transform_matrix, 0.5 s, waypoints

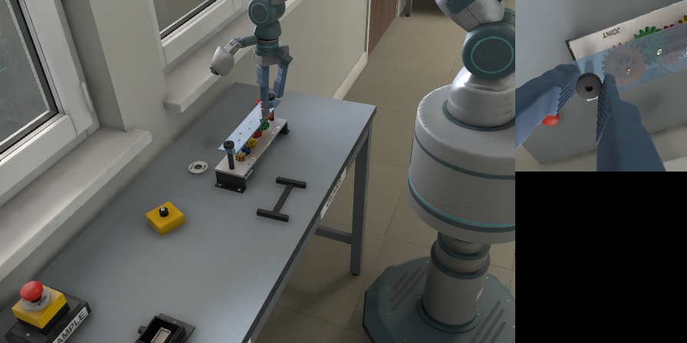R 551 196 130, 2 8 -100, 31 95 8, 26. Base. Camera -342 1108 858, 57 -55 -61, -73 -68 -8
matrix: -0.952 0.307 0.022 0.551 0.307 0.948 0.082 0.196 0.005 0.085 -0.996 0.130; gripper: 0.026
base: 0.000 0.000 0.000

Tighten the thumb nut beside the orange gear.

matrix: -0.106 0.991 0.085 0.560 0.994 0.106 0.011 0.185 0.002 0.085 -0.996 0.132; gripper: 0.000
